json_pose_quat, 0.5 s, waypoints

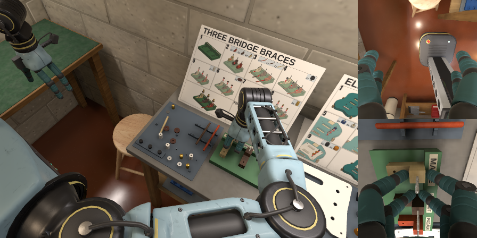R 516 -325 905, 0 0 -100, 100 -1 0, 24, tips 18 -20 130, 19 20 130, -19 9 131, -19 -10 130. L 318 250 1047, 0 0 -100, 0 -100 0, 112, tips 19 66 131, 19 -66 131, -19 -66 131, -19 66 131. Base. Camera 93 -344 1553, 51 29 -81, 52 -86 2
{"right": {"position": [0.516, -0.325, 0.905], "rotation": [0.000, -0.712, -0.702, 0.002], "gripper": 0.024, "thumb": [0.018, -0.020, 0.130], "index": [0.019, 0.020, 0.130], "middle": [-0.019, 0.009, 0.131], "ring": [-0.019, -0.010, 0.130]}, "left": {"position": [0.318, 0.250, 1.047], "rotation": [0.000, 1.000, 0.000, -0.001], "gripper": 0.112, "thumb": [0.019, 0.066, 0.131], "index": [0.019, -0.066, 0.131], "middle": [-0.019, -0.066, 0.131], "ring": [-0.019, 0.066, 0.131]}, "base": [0.000, 0.000, 0.000]}

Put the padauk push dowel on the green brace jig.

{"right": {"position": [0.517, -0.325, 0.910], "gripper": 0.034, "thumb": [0.018, -0.025, 0.132], "index": [0.019, 0.025, 0.131], "middle": [-0.019, 0.026, 0.131], "ring": [-0.019, -0.024, 0.131]}, "left": {"rotation": [0.000, 1.000, 0.000, 0.000]}}
